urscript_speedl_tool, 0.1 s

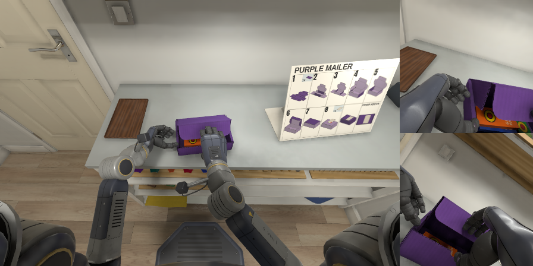R 16 505 310, -11 78 62, -7 -63 77, 44, tips 15 17 125, 21 77 125, 4 76 126, -12 77 121, -28 78 109. L -103 537 350, 73 61 30, 38 0 -93, 43, tips 17 -18 124, 21 -76 125, 4 -76 125, -12 -77 122, -28 -79 109. Base. Head 0 55. Camera 1415, 0 82 57, 100 0 0

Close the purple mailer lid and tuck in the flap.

speedl(in_tool([0.007, -0.049, 0.049, -0.42, -0.02, -0.01]), a=5) # right
rq_move(138) # right
set_thumb([0.000, 0.000, 0.000]) # right
set_index([0.000, 0.000, 0.000]) # right
set_middle([0.000, 0.000, 0.000]) # right
set_ring([0.000, 0.000, 0.000]) # right
set_little([0.000, 0.000, 0.000]) # right
speedl(in_tool([0.001, 0.003, -0.002, 0.00, 0.00, 0.00]), a=5) # left
rq_move(130) # left
set_thumb([0.000, 0.000, 0.000]) # left
set_index([0.000, 0.000, 0.000]) # left
set_middle([0.000, 0.000, 0.000]) # left
set_ring([0.000, 0.000, 0.000]) # left
set_little([0.000, 0.000, 0.000]) # left
set_base([0.000, 0.000, 0.00])
set_head([0.00, 0.00])
